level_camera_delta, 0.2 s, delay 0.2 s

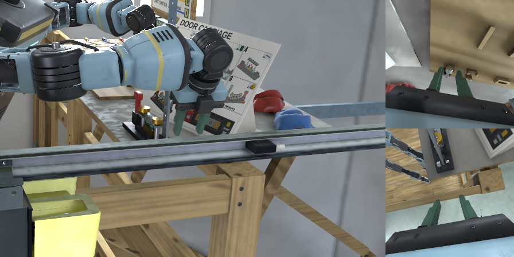R 26 447 1358, -15 93 34, 91 0 41, 45. L -64 503 2031, 35 92 16, -41 0 91, 31. Base. Camera 555, 2 31 95, 100 -8 0

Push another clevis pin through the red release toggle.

R500500500 L501502500500500500492 B500500500
